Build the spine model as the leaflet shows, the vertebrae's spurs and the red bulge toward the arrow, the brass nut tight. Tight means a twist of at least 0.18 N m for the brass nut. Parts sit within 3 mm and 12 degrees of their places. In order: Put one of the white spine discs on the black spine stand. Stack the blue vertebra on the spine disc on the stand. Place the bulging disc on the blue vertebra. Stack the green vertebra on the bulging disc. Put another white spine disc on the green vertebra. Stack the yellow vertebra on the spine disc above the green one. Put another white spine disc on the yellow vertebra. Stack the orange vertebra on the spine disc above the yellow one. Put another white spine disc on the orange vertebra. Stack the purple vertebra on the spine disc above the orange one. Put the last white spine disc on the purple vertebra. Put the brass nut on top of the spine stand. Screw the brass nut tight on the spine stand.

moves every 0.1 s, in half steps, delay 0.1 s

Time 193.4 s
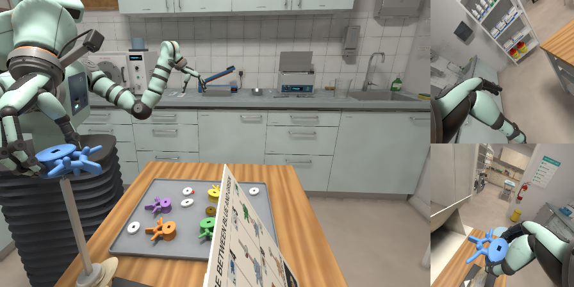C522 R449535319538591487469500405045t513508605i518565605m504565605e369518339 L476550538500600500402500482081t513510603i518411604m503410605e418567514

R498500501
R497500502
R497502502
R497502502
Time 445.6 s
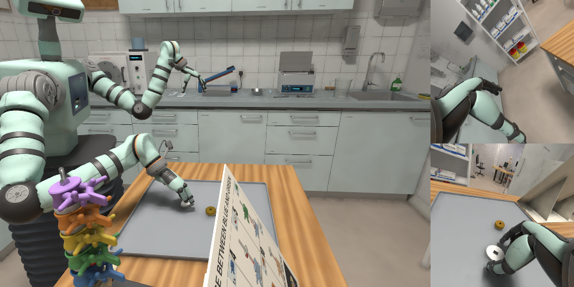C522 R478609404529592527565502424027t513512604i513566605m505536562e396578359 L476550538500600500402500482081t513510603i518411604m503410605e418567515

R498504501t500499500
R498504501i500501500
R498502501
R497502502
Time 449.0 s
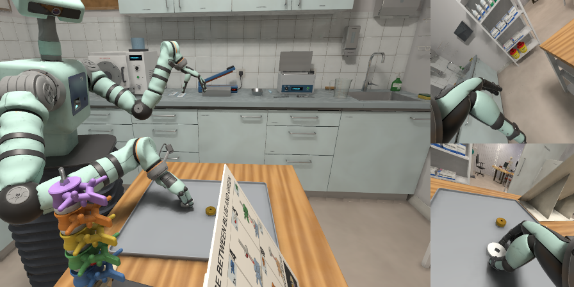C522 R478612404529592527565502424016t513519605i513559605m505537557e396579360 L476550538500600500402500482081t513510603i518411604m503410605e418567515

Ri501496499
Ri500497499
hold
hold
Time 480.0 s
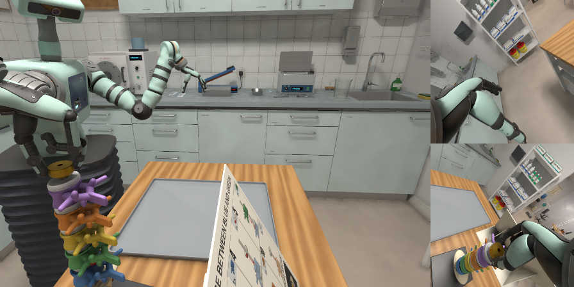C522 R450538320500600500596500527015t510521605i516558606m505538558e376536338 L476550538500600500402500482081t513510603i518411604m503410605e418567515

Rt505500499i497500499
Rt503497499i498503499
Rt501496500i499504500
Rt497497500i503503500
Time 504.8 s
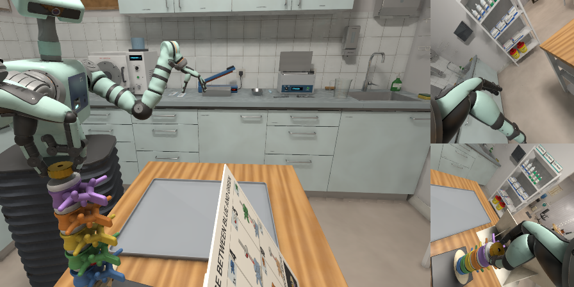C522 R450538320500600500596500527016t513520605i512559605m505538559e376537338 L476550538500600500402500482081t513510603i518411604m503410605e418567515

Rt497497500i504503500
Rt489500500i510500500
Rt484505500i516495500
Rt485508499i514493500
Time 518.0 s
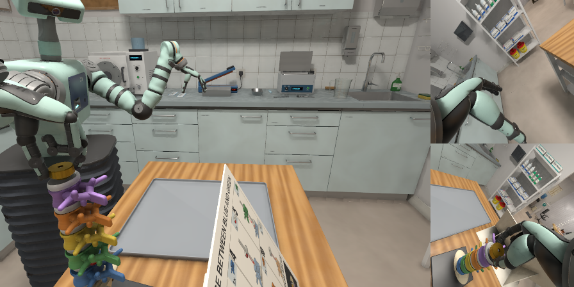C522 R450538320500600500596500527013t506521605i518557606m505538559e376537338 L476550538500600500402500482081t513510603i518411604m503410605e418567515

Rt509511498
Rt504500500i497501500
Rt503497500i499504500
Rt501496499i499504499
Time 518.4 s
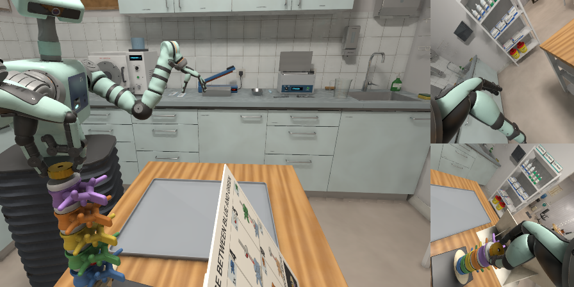C522 R450538320500600500596500527016t513520605i512559606m505538559e376537338 L476550538500600500402500482081t513510603i518411604m503410605e418567515

Rt495498499i505503499
Rt488501500i512499500
Rt484506500i516495500
Rt486508499i513493500
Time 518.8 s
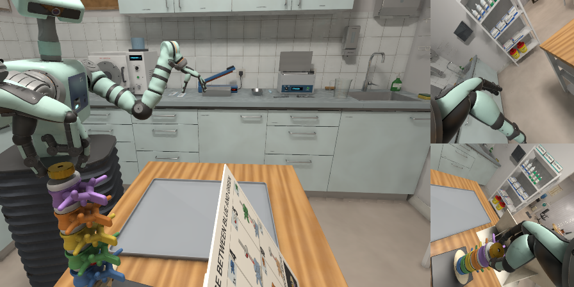C522 R450538320500600500596500527020t506518605i520562605m505538559e376537338 L476550538500600500402500482081t513510603i518411604m503410605e418567515

Rt494509499i505492499
Rt503510500i498490499
Rt508511500i494489498
Rt509507501
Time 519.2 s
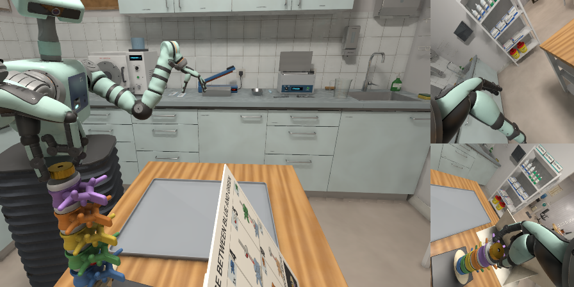C522 R450538320500600500596500527006t498527605i528552605m505538559e376537338 L476550538500600500402500482081t513510603i518411604m503410605e418567515

Ri495493498
Rt509506499i494494498
Rt510506499i493495498
Rt511505498i492495497
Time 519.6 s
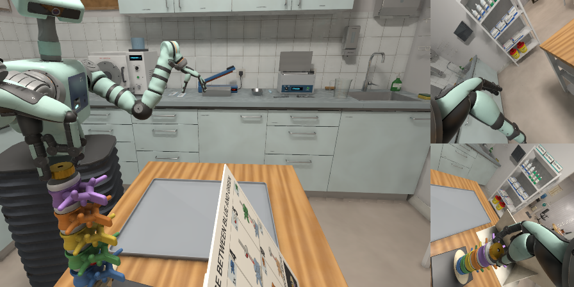C522 R450538320500600500596500527007t500526605i526553605m505538559e376537338 L476550538500600500402500482081t513510603i518411604m503410605e418567515

Rt512506498i492494497
Rt513508498i493493498
Rt512509498i494492498
Ri495491498
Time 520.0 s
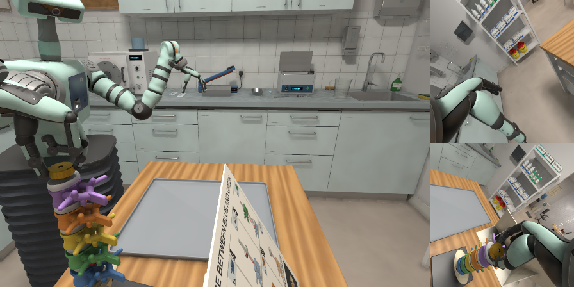C522 R450538320500600500596500527014t508521605i517558605m505538559e376537338 L476550538500600500402500482081t513510603i518411604m503410605e418567515

Rt505500500i496500500
Rt503498500i498503500
Rt502496500i499504500
Rt498497500i503503500
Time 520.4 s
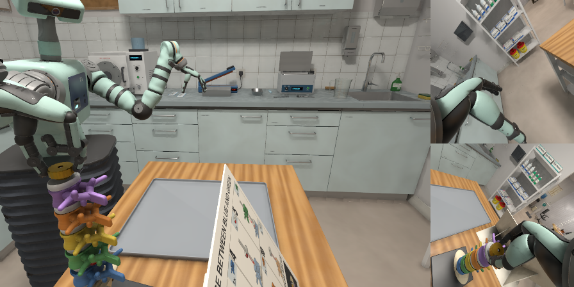C522 R450538320500600500596500527018t514519605i512560605m505538559e376537338 L476550538500600500402500482081t513510603i518411604m503410605e418567515

Rt491499500i509501500
Rt485504500i515496500
Rt484508499i515493500
Rt490509499i508492500
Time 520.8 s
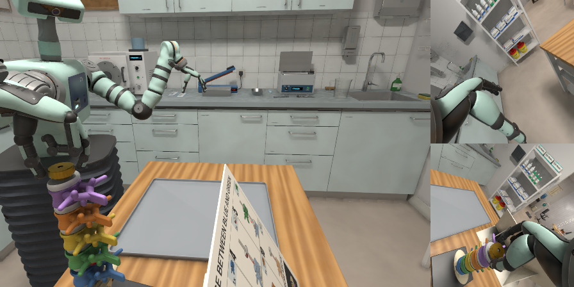C522 R450538320500600500596500527018t503518606i524560606m505538559e376537338 L476550538500600500402500482081t513510603i518411604m503410605e418567515

Rt499510499i500491499
Rt507511500i495490498
Rt508510500i494490498
Rt509506500i495493498
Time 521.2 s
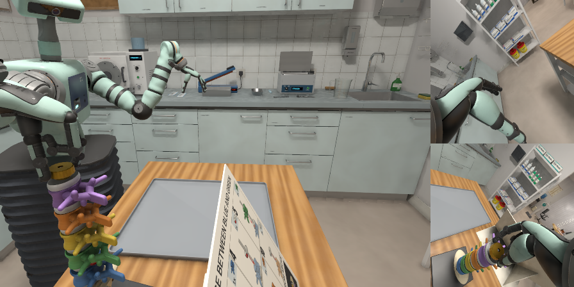C522 R450538320500600500596500527006t498527605i527552605m505538559e376537338 L476550538500600500402500482081t513510603i518411604m503410605e418567515

Rt509506500i495494498
Rt510505499i494494497
Rt511505499i493494497
Rt512506498i492494497
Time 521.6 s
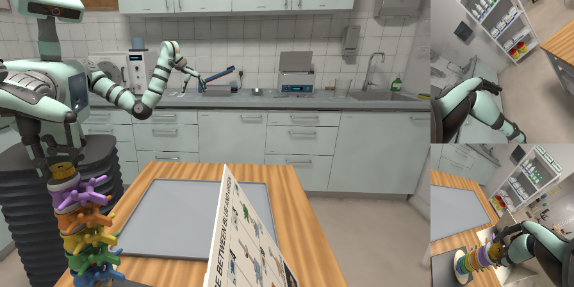C522 R450538320500600500596500527009t501525605i525554605m505538559e376537338 L476550538500600500402500482081t513510603i518411604m503410605e418567515

Rt512507498i492494498
Rt512509498i493493498
Rt511510498i495491498
R497496502
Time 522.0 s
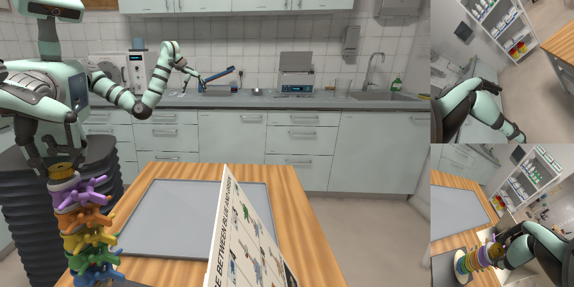C522 R450538320500600500596500527015t509521605i515558606m505538559e376537338 L476550538500600500402500482081t513510603i518411604m503410605e418567515

Rt505499500i498502500
Rt503496500i499504500
Rt501496499
Rt494499499i506502499
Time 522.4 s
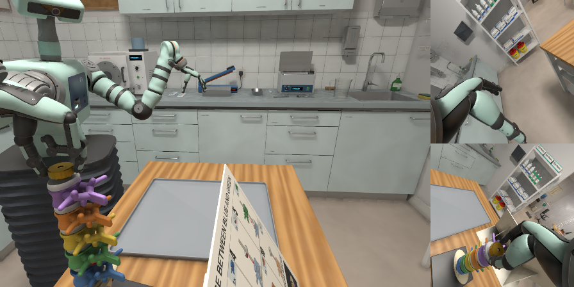C522 R450538320500600500596500527019t514518605i512561606m505538559e376537338 L476550538500600500402500482081t513510603i518411604m503410605e418567515

Rt487502500i513498500
Rt483507500i516494500
Rt487509500i511492500
Rt496510499i504491499
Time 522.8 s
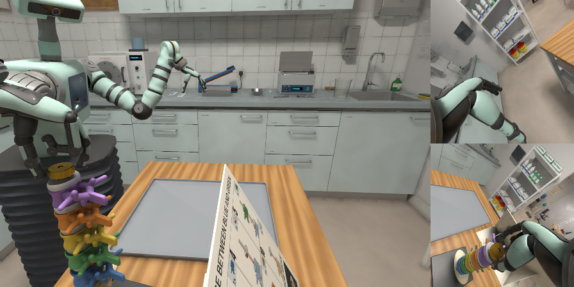C522 R450538320500600500596500527016t499520605i527559606m505538559e376537338 L476550538500600500402500482081t513510603i518411604m503410605e418567515

Rt505511500i497490499
Rt508510500i494490498
Rt509507500i494493498
Rt509506500
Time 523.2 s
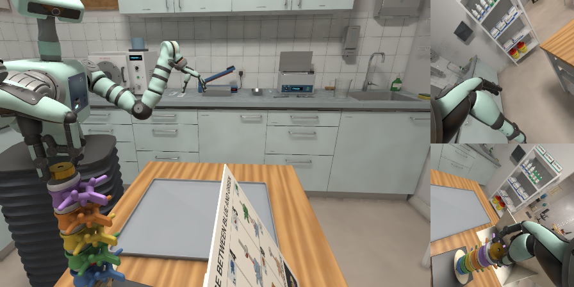C522 R450538320500600500596500527006t498527605i528552605m505538559e376537338 L476550538500600500402500482081t513510603i518411604m503410605e418567515

Rt510505500i494494498
Rt510506499i493494498
Rt511506498i492494497
Rt511507498i492494497
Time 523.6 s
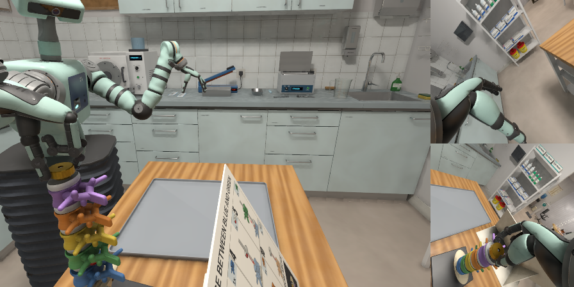C522 R450538320500600500596500527010t502524605i523555606m505538559e376537338 L476550538500600500402500482081t513510603i518411604m503410605e418567515

Rt511508497i493493497
Rt510509498i494492498
Rt509510498
Rt504500500i497501500
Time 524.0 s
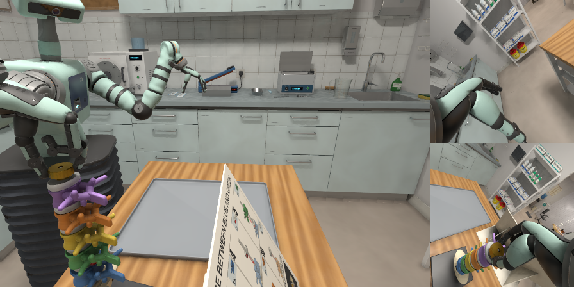C522 R450539320500600500596500527014t511521605i514558605m505538559e376537338 L476550538500600500402500482081t513510603i518411604m503410605e418567515

Rt503497500i499504500
Rt501496500i499505500
Rt497497500i504503500
Rt489500500i510500500
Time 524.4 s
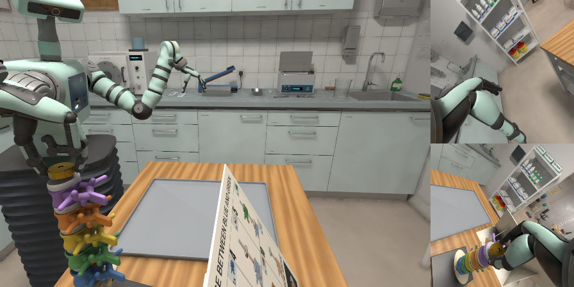C522 R450538320500600500596500527020t514518605i512562605m505538559e376537338 L476550538500600500402500482081t513510603i518411604m503410605e418567515

Rt484505500i516495500
Rt485508499i514493500
Rt493509499i507492499
Rt501510500i499491499
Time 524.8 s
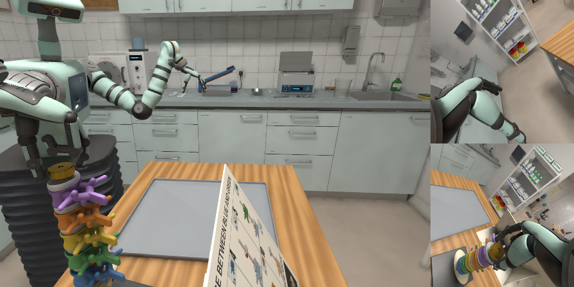C522 R450538320500600500596500527013t497522605i529557606m505538559e376537338 L476550538500600500402500482081t513510603i518411604m503410605e418567515

Rt507511500i494489498
Rt509507500
Ri495494498
Rt509505500
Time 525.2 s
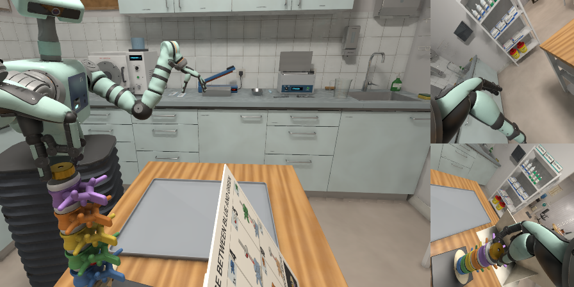C522 R450538320500600500596500527005t499527605i527552605m505538559e376537338 L476550538500600500402500482081t513510603i518411604m503410605e418567515

Rt509505499i494495498
Rt510505499i493495498
Rt511506498i492495498
Rt512507498i493494498
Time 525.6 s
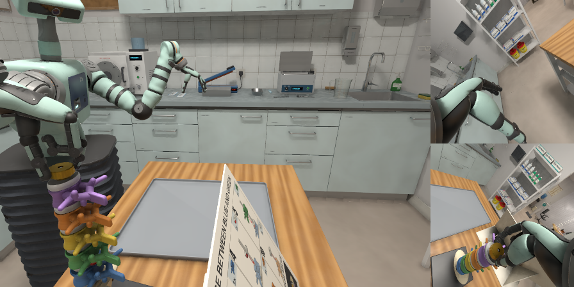C522 R450538320500600500596500527010t503524605i522555606m505538559e376537338 L476550538500600500402500482081t513510603i518411604m503410605e418567515

Rt512508498i494493498
Ri495492498
Rt505500500i496501500
Rt503498500i498503500
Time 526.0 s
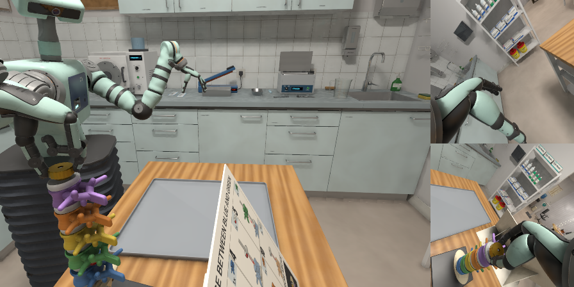C522 R450539320500600500596500527014t512521605i513558606m505538559e376537338 L476550538500600500402500482081t513510603i518411604m503410605e418567515

Rt502496499i499505499
Rt499497499i501504499
Rt492498500i507502500
Rt486503500i514497500
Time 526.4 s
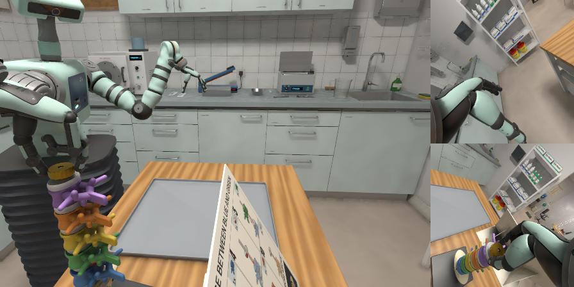C522 R450538320500600500596500527020t513517605i513562605m505538559e376537338 L476550538500600500402500482081t513510603i518411604m503410605e418567515

Rt484507500i516493500
Rt489509499i510492500
Rt498509500i502491500
Rt506511500i496490499
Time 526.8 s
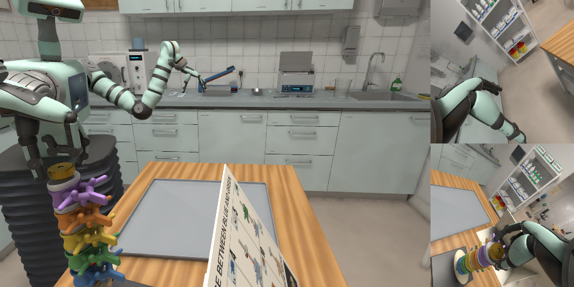C522 R450538320500600500596500527011t496524605i529556605m505538559e376537338 L476550538500600500402500482081t513510603i518411604m503410605e418567515

Rt508511500i493490498
Rt509506500i495494498
Ri495494498
Rt510505499i495495497
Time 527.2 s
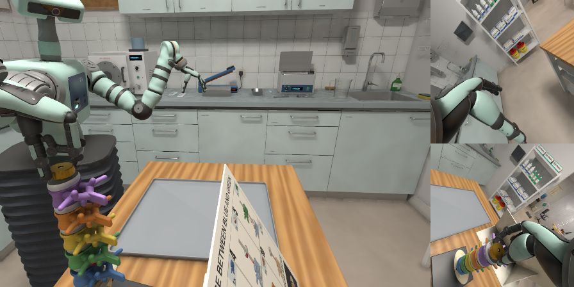C522 R450538320500600500596500527005t499527605i526552605m505538559e376537338 L476550538500600500402500482081t513510603i518411604m503410605e418567515

Rt510505499i493495498
Rt511505498i493495497
Rt512507498i493494498
Rt511508498i493493498
